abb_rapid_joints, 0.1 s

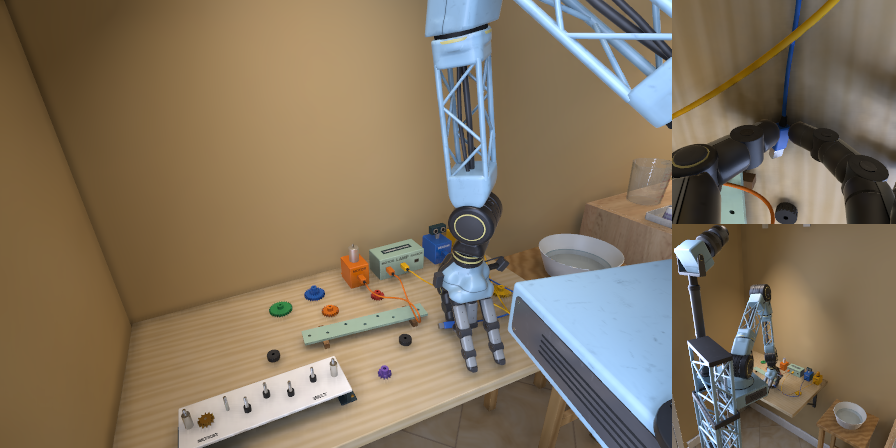R joints -38 44 -12 141 -21 -13 -135, 445 175 27, 15 2 -99, -98 -10 -16, 7, tips 0 -16 174, 30 122 160, 0 14 177, -30 121 160. Torso joints 586. Camera -198 491 610, 90 -9 -43, -14 -99 -7
MoveAbsJ [-38.0,43.6,-12.2,141.2,-21.4,-13.3,-135.0], vmax, fine, tool0;
g_MoveTo 7.1;
Set_thumb [0.0,-16.3,174.1];
Set_index [30.3,121.7,159.8];
Set_middle [0.0,14.1,177.4];
Set_ring [-30.3,121.1,160.3];
Set_torso [586.3];

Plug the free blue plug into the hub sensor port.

MoveAbsJ [-28.1,43.6,-3.6,137.1,-26.4,-3.7,-134.1], vmax, fine, tool0;
g_MoveTo 17.5;
Set_thumb [0.0,-23.5,177.5];
Set_index [30.3,125.7,156.2];
Set_middle [0.0,17.5,178.4];
Set_ring [-30.3,124.8,157.4];
